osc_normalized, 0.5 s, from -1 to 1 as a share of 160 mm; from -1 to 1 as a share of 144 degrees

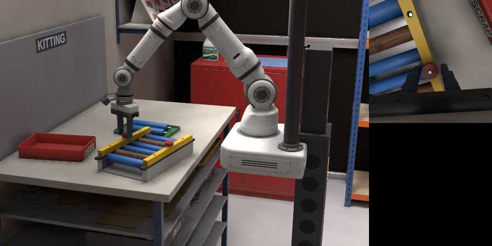R 552 137 99, 1 1 -100, 89 -45 0, 40. Base. Camera -234 2004 780, 27 -91 -30, -96 -28 0

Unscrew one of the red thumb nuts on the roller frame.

[0.001, 0.001, 0.003, 0.002, 0.004, -0.434, 0.28, 0.000, 0.000, 0.000]
